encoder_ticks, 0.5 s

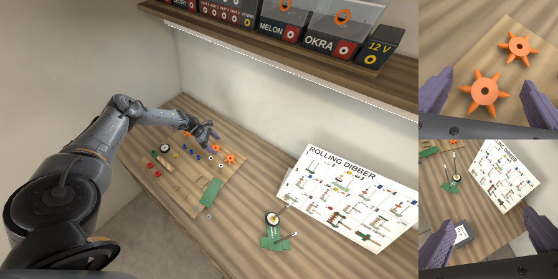R joints 145 64 -131 80 -65 55 -151, 543 -398 553, 30 66 -69, 94 -10 32, 94. L joints 58 65 -108 58 -2 38 -116, 529 525 55, 51 -49 -71, -69 -72 0, 94. Torso joints 672. Base. Camera 200 63 838, 32 52 -79, 85 -53 0
3693,2778,554,2963,1313,2670,335,94,2712,2790,823,2704,2021,2483,728,94,672,0,0,2048

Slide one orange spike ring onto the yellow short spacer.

3693,2778,554,2963,1313,2670,335,94,2663,2744,843,2636,2054,2497,746,94,672,0,0,2048
